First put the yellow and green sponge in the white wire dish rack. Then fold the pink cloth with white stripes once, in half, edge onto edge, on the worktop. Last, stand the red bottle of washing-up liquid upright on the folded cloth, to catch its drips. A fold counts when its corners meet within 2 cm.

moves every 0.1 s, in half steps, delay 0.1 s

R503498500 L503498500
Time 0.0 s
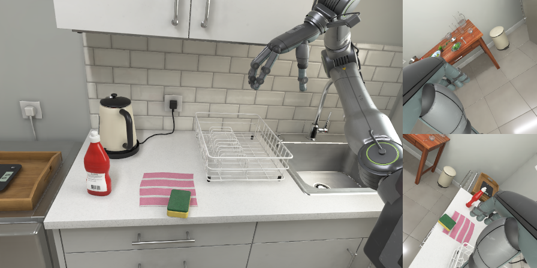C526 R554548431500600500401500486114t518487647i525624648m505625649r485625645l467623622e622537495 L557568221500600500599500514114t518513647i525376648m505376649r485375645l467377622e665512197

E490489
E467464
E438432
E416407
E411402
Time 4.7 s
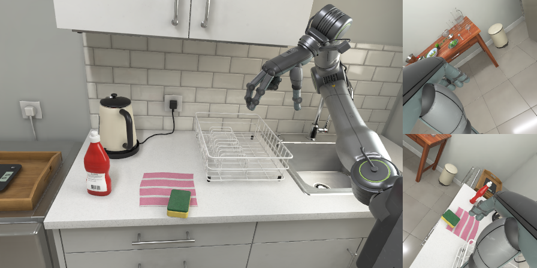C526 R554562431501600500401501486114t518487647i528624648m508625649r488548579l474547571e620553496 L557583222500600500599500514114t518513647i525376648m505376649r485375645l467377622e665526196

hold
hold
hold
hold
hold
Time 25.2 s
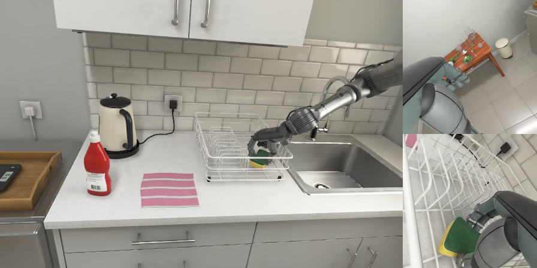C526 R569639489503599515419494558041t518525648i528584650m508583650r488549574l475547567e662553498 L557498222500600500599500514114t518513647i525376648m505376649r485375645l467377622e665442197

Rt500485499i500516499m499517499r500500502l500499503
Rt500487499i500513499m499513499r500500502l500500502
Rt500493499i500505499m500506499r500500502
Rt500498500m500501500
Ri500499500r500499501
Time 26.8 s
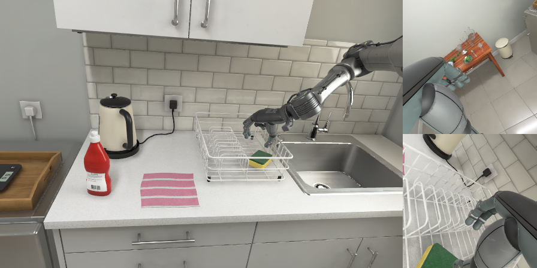C526 R561616489498595532418480554063t518515648i528595649m507596649r488548578l474547570e648538505 L557498222500600500599500514114t518513647i525376648m505376649r485375645l467377622e665442197

R376438465532504526500t500510500i500489500m500489500
R378446457529504526500t500509500i500489500m500489500
R385460444527502522500t500509500i500496500m500495500
R396472428520500517500t500503500i500496500m500495500
R407488407511496504500t500503500
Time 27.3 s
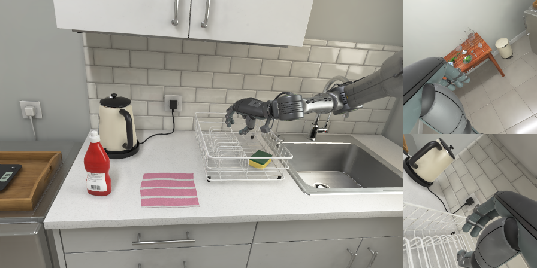C526 R537604483485585551424457549031t518530648i528579649m507580649r488547578l474547570e636576491 L557498222500600500599500514114t518513647i525376648m505376649r485375645l467377622e665442197

R419502388501492492500m500498499
R432516373492488483500t501507498i499497499m500496498r500501498l501500498
R442526366489486478500t500502500i500499500m501500500r500501500l500500501
R449534363488486477500t500502499i500499500m500499500l500500501
R448538364488486477500t500504499i500498500m500498500r500500498l500500499 L504498499
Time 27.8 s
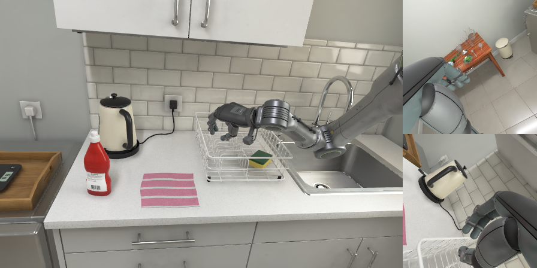C526 R521605462486585551420460545021t518536647i528576649m507576648r489548577l475547570e617606462 L557498221500600500599500514114t518513647i525376648m505376649r485375645l467377622e665442197

R443546370485486476500t500499500i500501500m500501500r500499501l501500500
R433556385480486477500t500497501
R426566408471488482500m500502501l500500501
R417576432462490489500
R409586459452492493500
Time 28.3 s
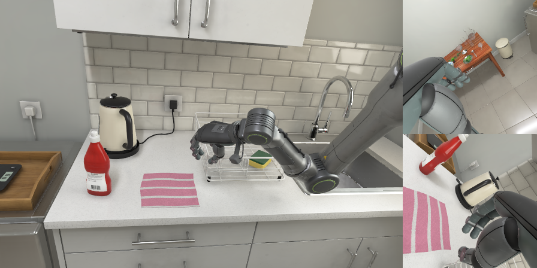C526 R509615437496591541411478540024t518535648i528577649m508577649r489547579l475547571e601618433 L557498221500600500599500514114t518513647i525376648m505376649r485375645l467377622e665442197

R405594477449494496500
R409592489450496497500
R418584494455498496500
R436564498464498499500
R456544501473498500500
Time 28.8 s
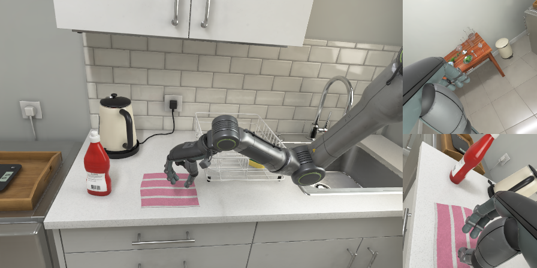C526 R491633429500599512409495541025t518534648i528577649m507577649r489547579l475547571e591613438 L557498221500600500599500514114t518513647i525376648m505376649r485375645l467377622e665442197

R477522502
hold
R500502503
hold
hold
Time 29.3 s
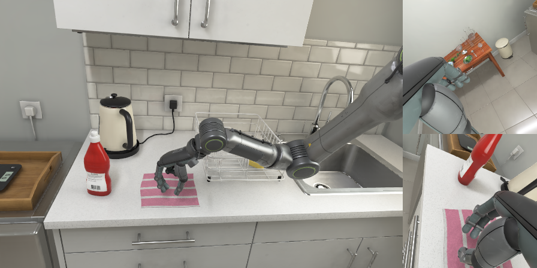C526 R485639428500600500408500540025t518534648i528577649m507577649r489547579l475547571e588610442 L557498221500600500599500514114t518513647i525376648m505376649r485375645l467377622e665443197

hold
hold
hold
R501498504
hold
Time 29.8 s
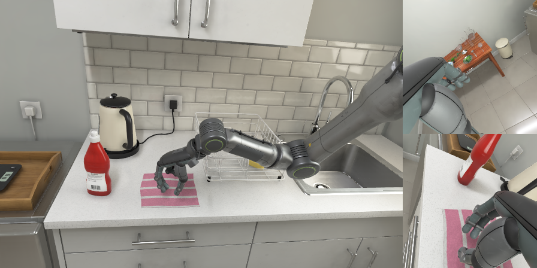C526 R485639429500600500408500540025t518534648i528577649m507577649r489547579l475547571e588610442 L557498221500600500599500514114t518513647i525376648m505376649r485375645l467377622e665442197

hold
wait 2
R503506500
R503514500
R503526500
R503534500
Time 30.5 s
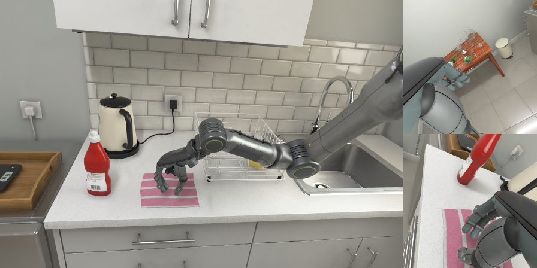C526 R484640429500600500408500540025t518534648i528577649m507577649r489547579l475547571e588610442 L557498221500600500599500514114t518513647i525376648m505376649r485375645l467377622e665442197

R503534500
R503528500
hold
R501508502
hold
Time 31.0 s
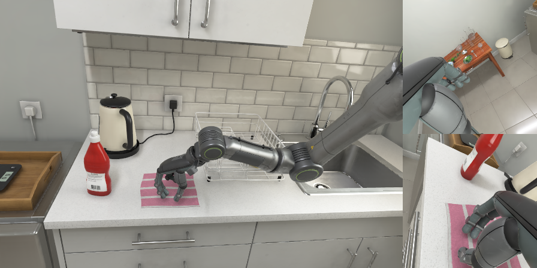C526 R485646429500600500408500540025t518534648i528577649m507577649r489547579l475547571e590612440 L557498221500600500599500514114t518513647i525376648m505376649r485375645l467377622e665442197

hold
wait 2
R502500499
R502502499
R503506500
R501510502
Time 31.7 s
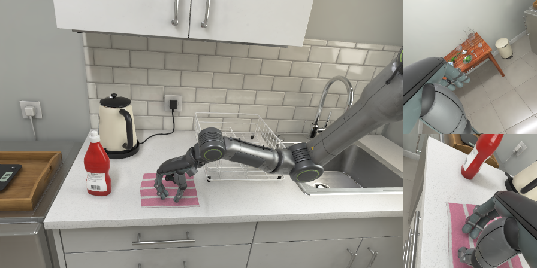C526 R484647429500600500408500540025t518534648i528577649m507577649r489547579l475547571e590612440 L557498221500600500599500514114t518513647i525376648m505376649r485375645l467377622e665442197

R501512502
R501512502
R503514500
R501498502m500501500
hold
